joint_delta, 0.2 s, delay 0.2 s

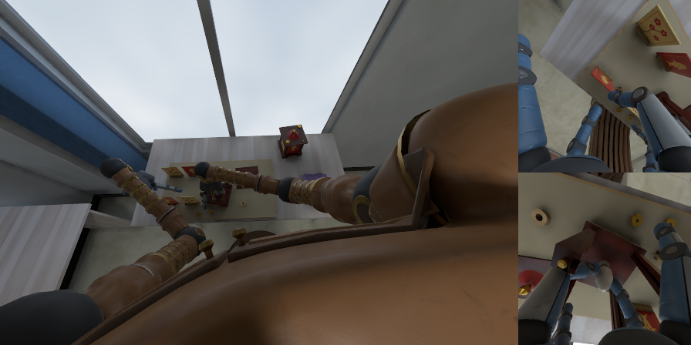R joints 6 22 -64 75 20 -85 13, 527 99 838, 0 0 -100, 75 66 0, 29, tips 0 -25 178, 119 0 176, 1 24 178, -117 0 177. L joints -33 16 61 99 -14 -106 131, 576 397 970, 0 0 -100, 95 -31 0, 24, tips 0 22 179, 145 0 158, 0 -21 179, -145 0 158. Torso joints 623. Camera 94 -20 1846, 41 -15 -90, -35 -94 0

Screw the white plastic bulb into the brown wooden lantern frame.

R504504493499505500467505t500497500i501500499m500503500r499500499 L500500500500500500500499t500500500i500500500m500500500r500500500
